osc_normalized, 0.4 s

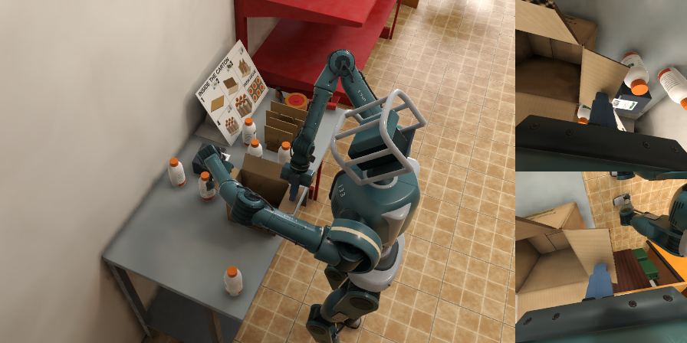R 301 -26 1059, 0 38 -93, -100 0 0, 0. L 584 -28 1058, 0 -38 -93, 100 1 0, 0. Base. Camera 15 924 2432, 26 -57 -78, -92 -39 -1

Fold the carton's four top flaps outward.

[0.099, -0.004, 0.171, 0.000, 0.000, 0.000, 1.00, -0.097, 0.000, 0.179, 0.000, 0.000, 0.000, 0.99, 0.000, 0.000, 0.000]
